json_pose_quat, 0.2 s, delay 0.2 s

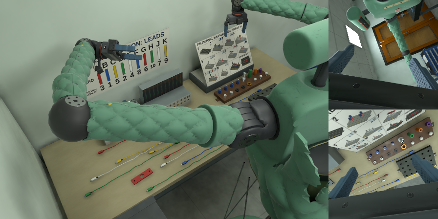R 900 -175 402, 0 0 -100, -1 -100 0, 108. L 477 504 697, -46 -89 -2, 57 -28 -77, 110. Base. Camera -452 634 1332, 68 -17 -72, -29 -96 -5
{"right": {"position": [0.900, -0.175, 0.402], "rotation": [0.001, 1.000, -0.006, -0.001], "gripper": 0.108}, "left": {"position": [0.477, 0.504, 0.697], "rotation": [0.073, 0.394, 0.595, -0.697], "gripper": 0.110}, "base": [0.000, 0.000, 0.000]}

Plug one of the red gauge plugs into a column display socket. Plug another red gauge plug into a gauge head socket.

{"right": {"position": [0.874, -0.116, 0.400], "rotation": [0.001, 0.997, -0.072, -0.002], "gripper": 0.082}, "left": {"position": [0.453, 0.536, 0.632], "rotation": [0.069, 0.413, 0.616, -0.667], "gripper": 0.081}}
